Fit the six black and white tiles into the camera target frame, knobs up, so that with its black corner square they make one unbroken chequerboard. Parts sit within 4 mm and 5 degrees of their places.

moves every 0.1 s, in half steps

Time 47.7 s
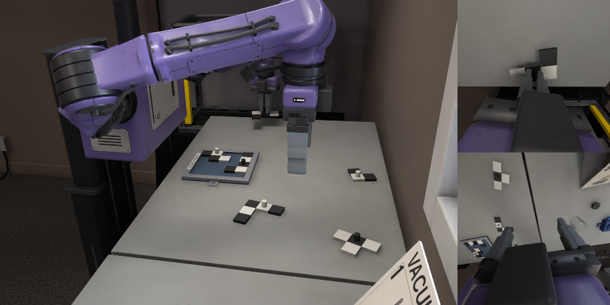C525 R528580411500600500476500403094e445541406 L527631611500600501408500539011e461597656

L505488419498550501500e560422509
L502496418497550499500e560416502
L500500419499550498500
L499500417499550498500
L495500418497550499500
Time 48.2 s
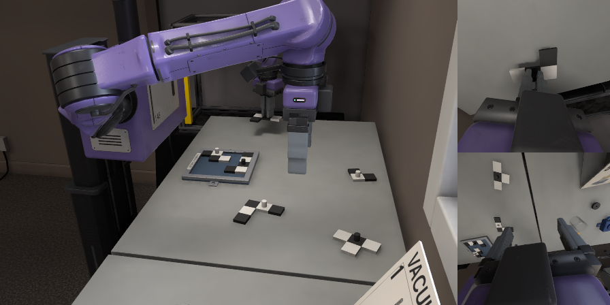C525 R528580411500600500477500403094e445541406 L528628592500600501430499571011e475578657

L493500419497550499500
L487502420497550499500
L483500421497550499500
L478500421498550501500
L476500422498550501500
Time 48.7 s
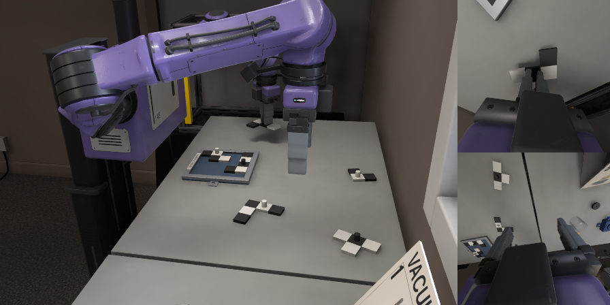C525 R528580411500600500477500403094e445541406 L525628576500600501459499591011e488557649

L470500424498550501500
L466500424497550499500
L460500426497550499500
L456500428497550499500
L455500429498550501500
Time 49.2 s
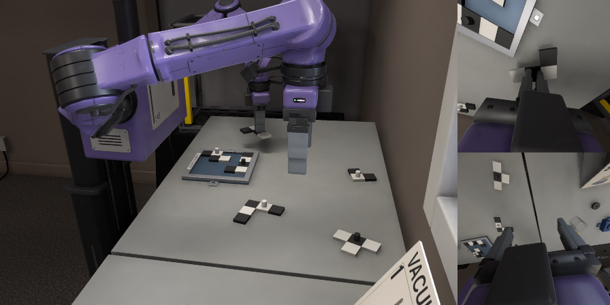C525 R528580411500600500477500403094e445541406 L518628561501600501494499600011e498546637

L452500429498550501500
L447500429498550501500
L444500431498550501500e539482435
L443504434497548499500e537488436
L445510436498546501500e540494432
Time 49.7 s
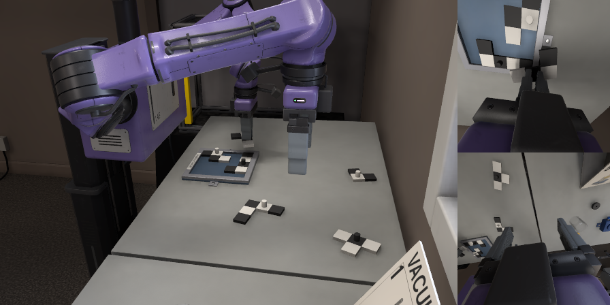C525 R528580411500600500477500403094e445541406 L507629546500600501529499596011e506541623

L449520442498542501500
L457530452498536501500
L470538465497526499500
L482540479497516499500
L492530491
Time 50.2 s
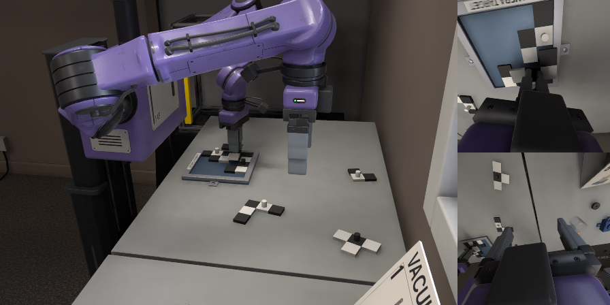C525 R528580411500600500476500403094e445541406 L499635537500600500551499586011e513542610

hold
hold
hold
hold
L500504500
L502508499
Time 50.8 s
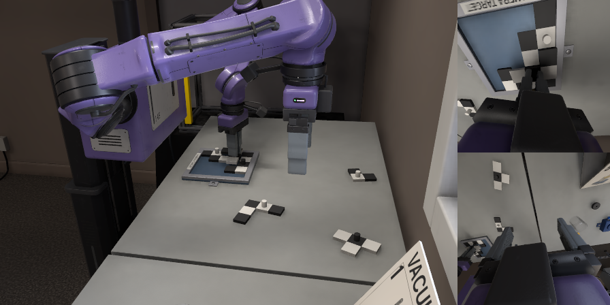C525 R528580411500600500477500403094e445541406 L499637537501600500552500586011e514543609

L502512499
L500512500
L500512500
L500512500
L500510500
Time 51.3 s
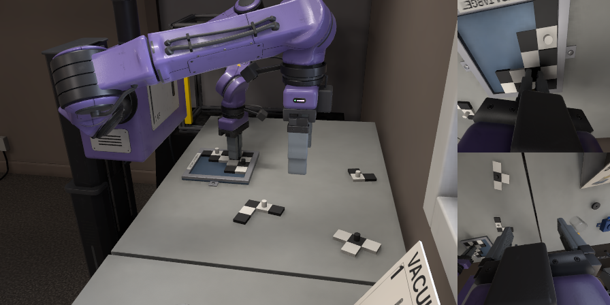C525 R528580411500600500477500403094e445541406 L499639536500600500552500586011e515544608

L502506499
hold
hold
hold
L500502500500500500510
L500502500500500500509
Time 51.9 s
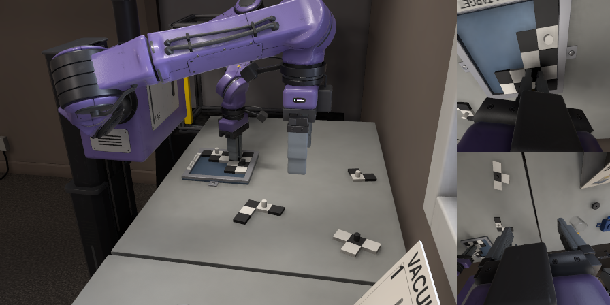C525 R528580411500600500477500403094e445541406 L499640536500600500552500586011e516544608

hold
hold
L501486497
L501462494
L508444471500500500516e490478492
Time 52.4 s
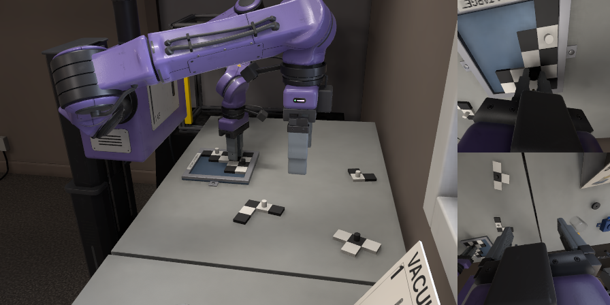C525 R528580411500600500476500403094e445541406 L499638536501600500552500586020e515543608

L516442440e499478458
L524452404e511484421
L530470381
L533484370
L533494367
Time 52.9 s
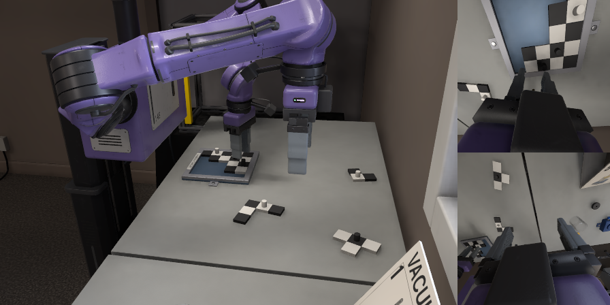C525 R528580411500600500476500403094e445541406 L504629518500600501552499586036e516540593

L533498367
L535500369e503530386
L535502369e498536390
L535504369e492542391
L533508377e485544395
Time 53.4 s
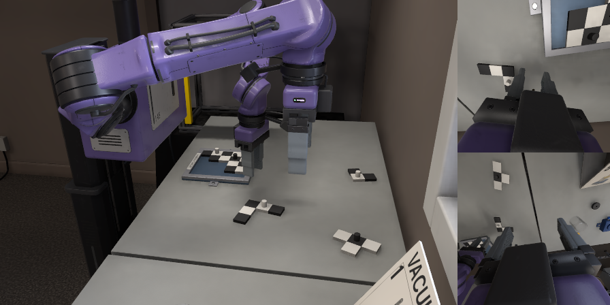C525 R528580411500600500477500403094e445541406 L511629490500600501552499586036e517545569

L529512389
L523522409
L519530433
L514532458
L508522478
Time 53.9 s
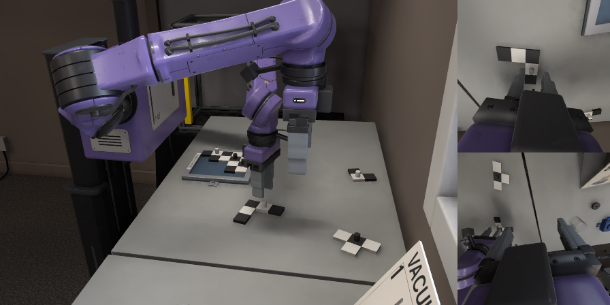C525 R528580411500600500476500403094e445541406 L516633472500600501552499586036e513554552

hold
hold
hold
L503518501
L503532501
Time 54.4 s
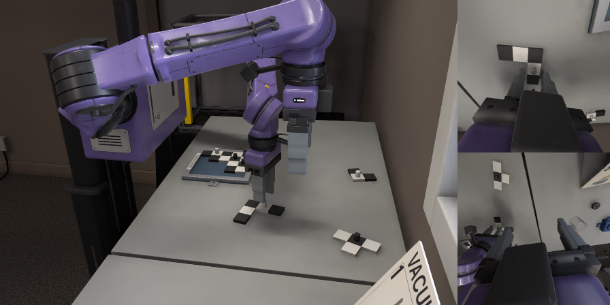C525 R528580411500600500477500403094e445541406 L516635471500600500552500586036e513555551

L503542501
L501536502
L501522502
hold
hold
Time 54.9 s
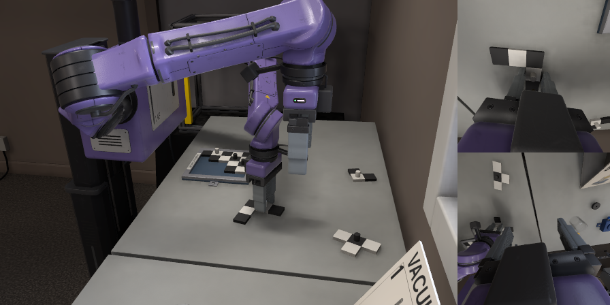C525 R528580411500600500477500403094e445541406 L516641471500600500552500586036e513558550

L500500500500500500464
hold
hold
hold
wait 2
L499474503500498500500
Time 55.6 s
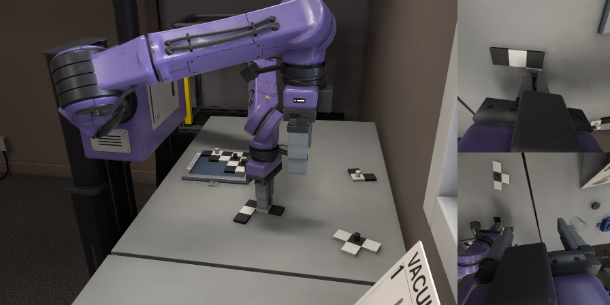C525 R528580411500600500477500403094e445541406 L516642471500600500552500586012e513558550

L495448508500494500500e501474513
L489428519500482500500
L481430534500468500500
L475450542500458500500
L474470548500452500500
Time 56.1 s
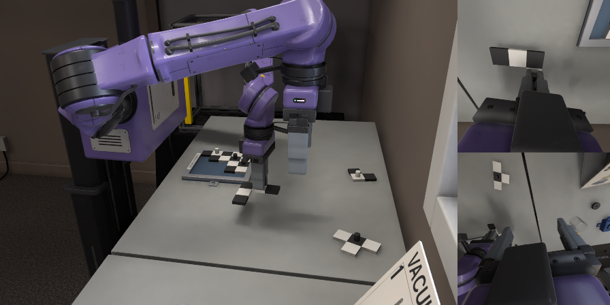C525 R528580411500600500477500403094e445541406 L514630475501600499538500592012e513549556

L472488549501452502500
L472496549501450502500
L472500549501452502500
L472500549501452502500
L473500551501452502500e491462530
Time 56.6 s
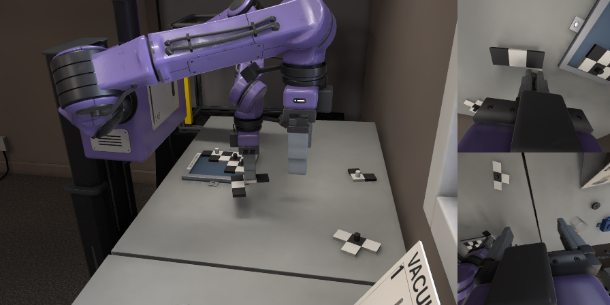C525 R528580411500600500477500403094e445541406 L508629486500600500501500600012e511539562

L473498551500450500500e488464529
L473500551500450500500
L472500549502452499500
L472498549501452502500
L472498549501452502500
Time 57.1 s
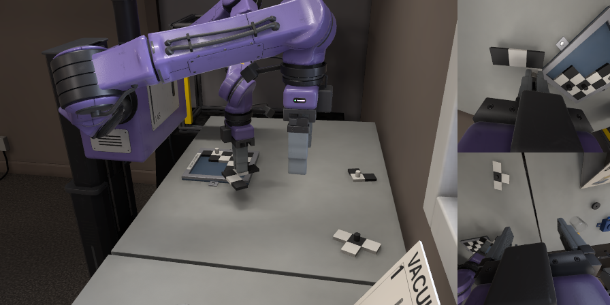C525 R528580411500600500477500403094e445541406 L502629497501600500466500594012e508531568

L472500549501452502500
L472500549500452500500
L472500549500452500500
L472498549500452500500
L472498549501450502500
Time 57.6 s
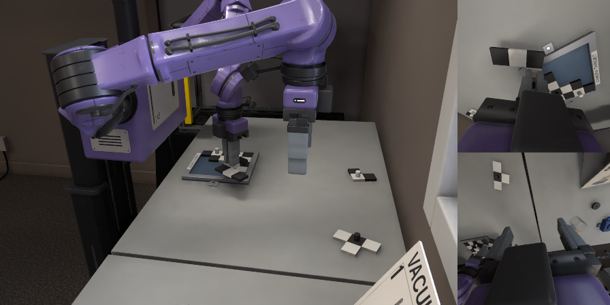C525 R528580411500600500477500403094e445541406 L496629507500600500436501576012e501522572

L474500548501450502500
L474500548501452502500
L474500548500452500500e467470519
L474504548500454500500
L473508546502456499500
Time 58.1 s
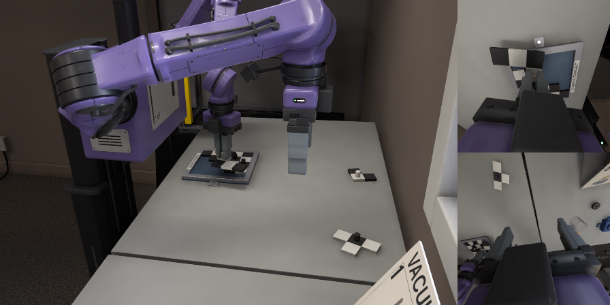C525 R528580411500600500476500403094e445541406 L491629517500600500413500550012e494515576

L477520541503460501500
L479530535501466502500
L487540525500476500500
L493542514500486500500
L497530507
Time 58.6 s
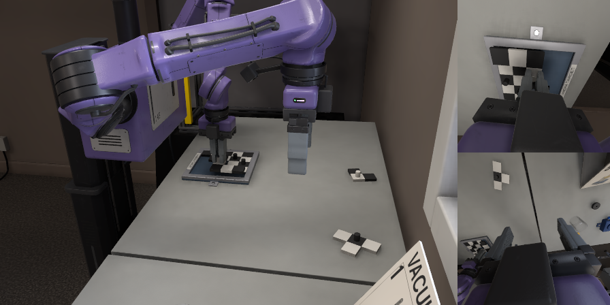C525 R528580411500600500476500403094e445541406 L487636522500600501405500531012e489513573

hold
hold
hold
L498504501500498500500
L498506501
L498510501
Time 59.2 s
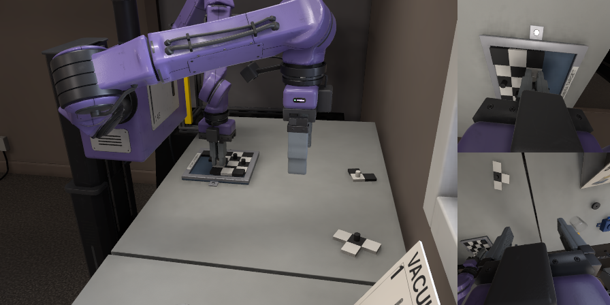C525 R528580411500600500477500403094e445541406 L487638523500600501405500530012e489514570

L500510500
L501512502
L503512501
L503510501
L504506500
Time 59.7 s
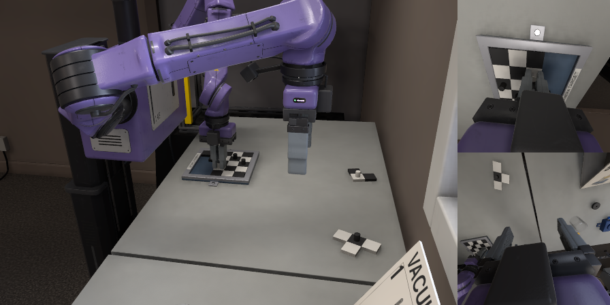C525 R528580411500600500477500403094e445541406 L487640523500600501405499530012e490515568

hold
hold
hold
L500502500500500500510
L500502500500500500508
hold
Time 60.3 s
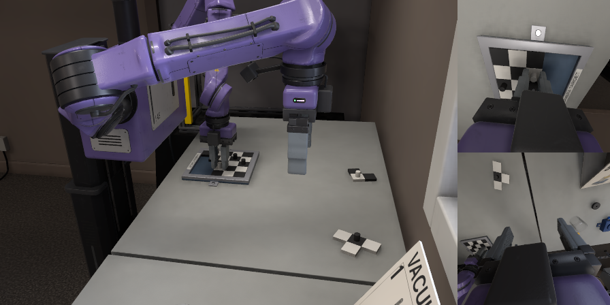C525 R528580411500600500477500403094e445541406 L488640523500600500405500530019e490515568

hold
L503486501
L509460499
L533442493500500500516
L571440488
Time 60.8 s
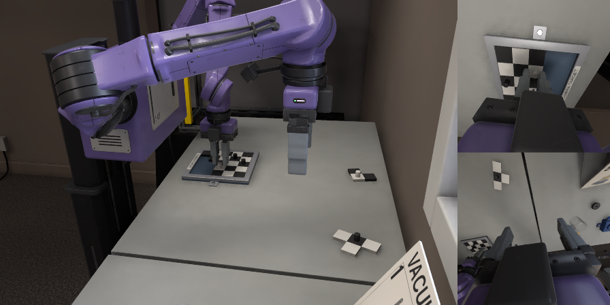C525 R528580411500600500477500403094e445541406 L488637522500600500405500530020e490513573

L606454480
L628472477e555534534
L639486475
L643494475
L643498475
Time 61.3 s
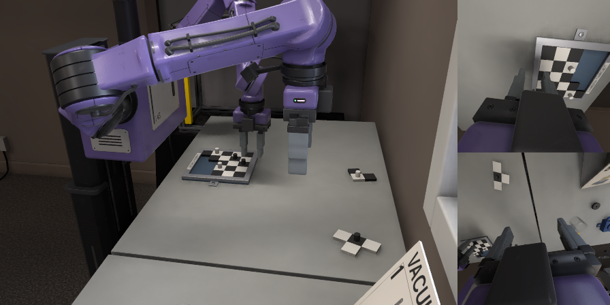C525 R528580411500600500477500403094e445541406 L514629518499600500405499530036e500520580

L643500475
L643502475
L645502474
L644502472e548568474
L644500472e546576468
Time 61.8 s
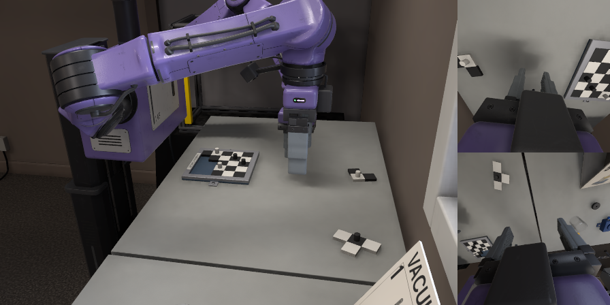C525 R528580411500600500477500403094e445541406 L544629512499600501405499530036e511532577

L642502473
L642502473
L635506473
L623512473
L600522479
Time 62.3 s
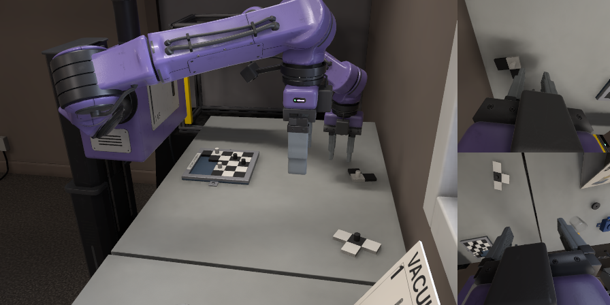C525 R528580411500600500477500403094e445541406 L570629508499600501405498530036e518551566

L575532483
L547530489
L523520492
hold
hold
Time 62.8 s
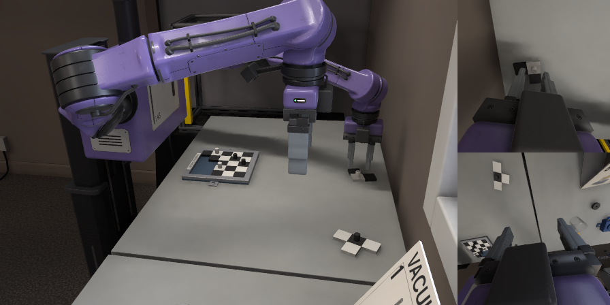C525 R528580411500600500477500403094e445541406 L583634505499600500405499530036e518566557

hold
hold
L499518498
L496534498
L496542498
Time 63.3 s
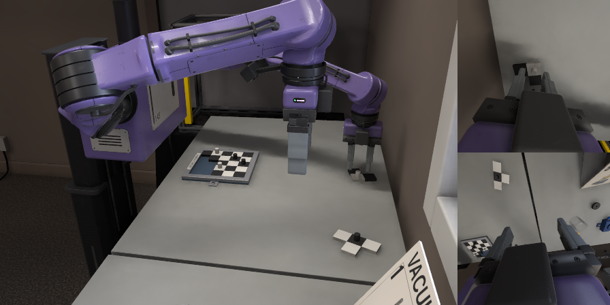C525 R528580411500600500477500403094e445541406 L583637505500600501405500530036e518567556

L499536498
L500522500
hold
hold
L500500500500500500464
